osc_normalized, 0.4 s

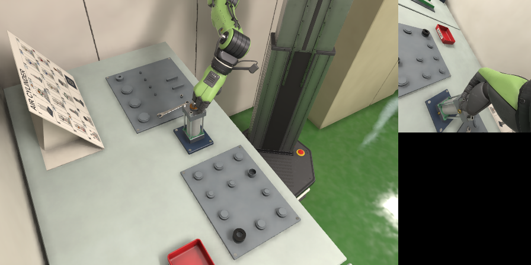R 382 -374 159, -16 -18 -97, 88 -48 -5, 1, tips 15 36 123, 17 58 124, 7 45 64, -10 43 57. Base. Camera 1085 -334 881, -64 -5 -77, -11 99 3

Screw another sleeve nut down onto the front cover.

[0.001, 0.000, 0.002, 0.001, -0.002, 0.013, 0.86, -0.003, -0.027, 0.008, -0.007, 0.023, 0.008, -0.005, -0.008, 0.048, 0.000, -0.011, 0.036, 0.000, 0.000, 0.000]
